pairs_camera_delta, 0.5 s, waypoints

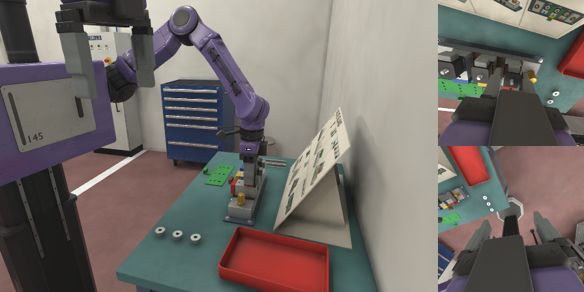R -137 -86 362, 2 94 35, -47 32 -82, 94. L 95 93 794, 2 94 35, -30 34 -89, 42. Base. Camera 468, -2 -94 -35

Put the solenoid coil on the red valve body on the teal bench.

R: position x=+0 y=+0 z=+0 | L: position x=-1 y=+1 z=-2 grip=-17 | base forward=+0 left=+0 turn_left=+0.0
